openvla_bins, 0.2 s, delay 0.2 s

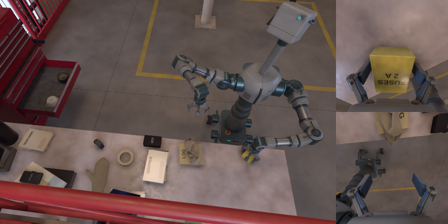R 189 -2 1358, 1 53 85, -99 -13 9, 96. L 561 305 1472, 1 53 85, -69 -61 39, 96. Base. Camera 1727, -1 -54 -84

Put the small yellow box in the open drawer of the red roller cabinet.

128 128 128 128 128 128 255 128 128 128 128 128 127 154 128 128 128
